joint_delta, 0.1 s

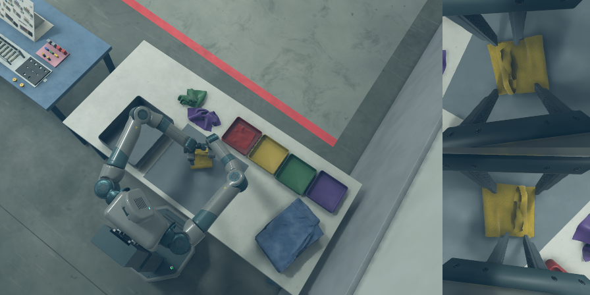R joints 95 11 -117 79 100 -64 -57, 662 -21 833, 1 2 -100, 85 53 1, 39. L joints 100 19 -125 103 89 -57 31, 577 76 821, 5 0 -100, -78 -62 -4, 100. Torso joints 695. Base. Camera 41 -405 2976, 31 16 -94, 57 -82 5

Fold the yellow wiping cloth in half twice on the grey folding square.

R491526525516528502458492 L502505500504488500505500 B500500500
